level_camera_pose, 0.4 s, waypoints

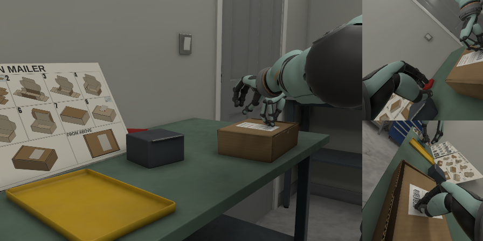R 278 194 1031, -7 100 -3, -90 -8 -43, 0, tips 11 41 102, 18 38 104, 2 41 104. L 153 116 842, -25 82 52, 36 58 -73, 14, tips 13 -26 104, 18 -52 106, 4 -52 105. Base. Camera 276, 0 18 98, 100 0 0
R569549508493600497410492457000t500500500i500500500m500500500 L538529460475582552536558427014t500500500i500500500m500500500 B500500500

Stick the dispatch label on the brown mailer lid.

R574549505494600496410493457001t505517491i498488494m502495497 Lt500501500
